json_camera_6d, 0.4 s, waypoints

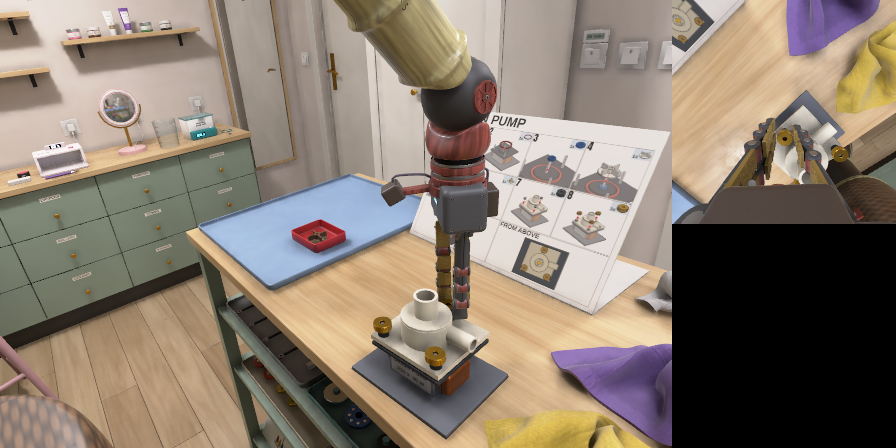R 169 103 606, 11 90 43, -2 43 -90, 27. Camera 466, -11 -90 -42
{"arm": {"position": [0.169, 0.103, 0.606], "rotation": [0.993, -0.092, -0.070, -0.023, 0.433, -0.901], "gripper": 0.027}}

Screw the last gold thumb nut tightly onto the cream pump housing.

{"arm": {"position": [0.167, 0.101, 0.609], "rotation": [0.939, -0.236, 0.251, 0.326, 0.370, -0.870], "gripper": 0.032}}
